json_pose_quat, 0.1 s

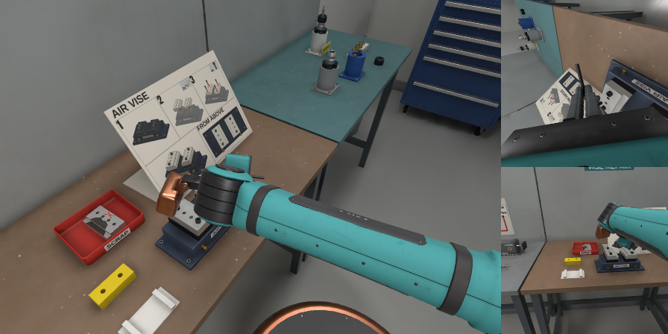R 353 -215 1021, 16 -78 -60, -11 59 -80, 5. Camera 165 256 1525, 25 -69 -68, -94 -34 0
{"arm": {"position": [0.353, -0.215, 1.021], "rotation": [0.049, -0.087, 0.890, -0.445], "gripper": 0.005}}

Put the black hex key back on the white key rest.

{"arm": {"position": [0.354, -0.211, 1.035], "rotation": [0.054, -0.080, 0.893, -0.440], "gripper": 0.000}}
